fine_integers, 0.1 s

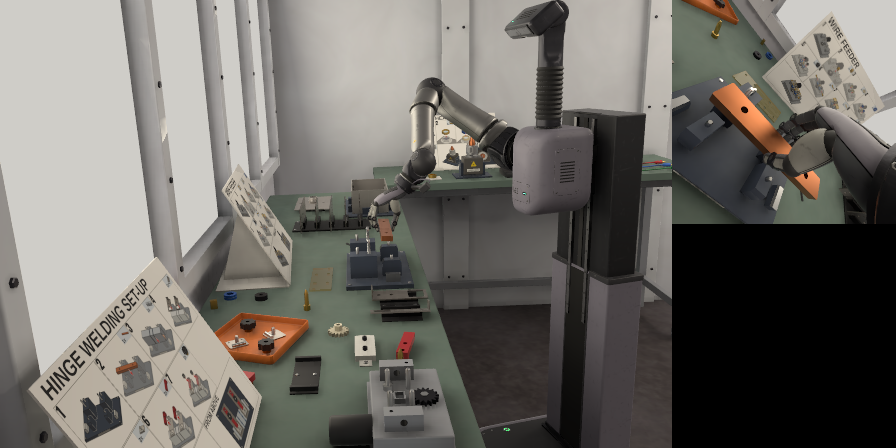R 466 -112 969, 7 0 -100, 97 -24 7, 24, tips 14 20 104, 20 56 105, 4 56 105, -10 56 102. Base. Camera 953 1425 1403, -22 -94 -25, -97 24 -5
46566,-11243,96905,24456,19077,881,2380,1359,1972,10438,1981,5588,10532,400,5636,10519,-996,5638,10208,0,0,0

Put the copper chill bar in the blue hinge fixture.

45878,-9040,94258,24852,19494,-41,897,1577,5578,8752,1698,3481,9687,422,4645,10123,-1054,5166,10064,5,14,1
